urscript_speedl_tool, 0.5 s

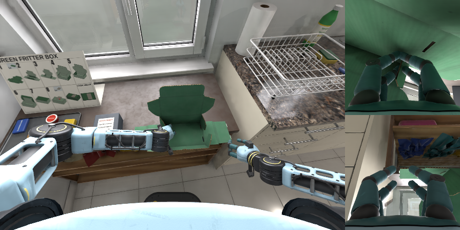R 297 621 248, -8 73 67, -99 1 -13, 25, tips 19 -20 132, 19 21 131, -19 21 131, -19 -21 131. L -34 636 327, 5 81 58, -92 27 -29, 0, tips 17 0 128, 19 -9 130, -19 -7 132, -19 6 129. Base. Head 0 56. Camera 1399, 0 83 56, 100 0 0

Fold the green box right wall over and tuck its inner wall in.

speedl(in_tool([0.025, 0.012, 0.142, -0.02, -0.80, -0.01]), a=5) # right
rq_move(198) # right
set_thumb([0.000, 0.000, 0.000]) # right
set_index([0.000, 0.000, 0.000]) # right
set_middle([0.000, 0.000, 0.000]) # right
set_ring([0.000, 0.000, 0.000]) # right
speedl(in_tool([0.001, 0.000, 0.000, 0.00, 0.00, 0.00]), a=5) # left
rq_move(255) # left
set_thumb([0.000, 0.000, 0.000]) # left
set_index([0.000, 0.000, 0.000]) # left
set_middle([0.000, 0.000, 0.000]) # left
set_ring([0.000, 0.000, 0.000]) # left
set_base([0.000, 0.000, 0.000])
set_head([0.00, 0.00])
